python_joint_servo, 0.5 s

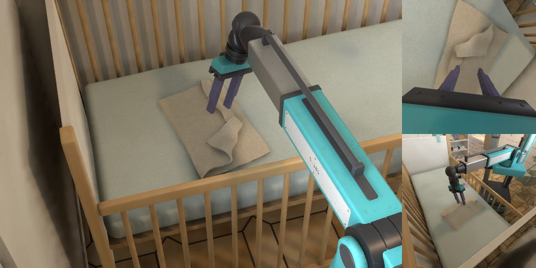R joints 40 90 194 20 -94 -18, 644 -375 74, 16 30 -94, 32 88 34, 55. Torso joints 335. Camera -7 692 1350, 37 -55 -74, -86 -51 -5
arm.servo_j([0.691, 1.572, 0.194, 0.343, -1.636, -0.320])
arm.gripper.move(0.055)
torso.move(0.335)

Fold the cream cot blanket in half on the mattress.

arm.servo_j([0.579, 1.597, 0.179, 0.181, -1.636, -0.541])
arm.gripper.move(0.050)
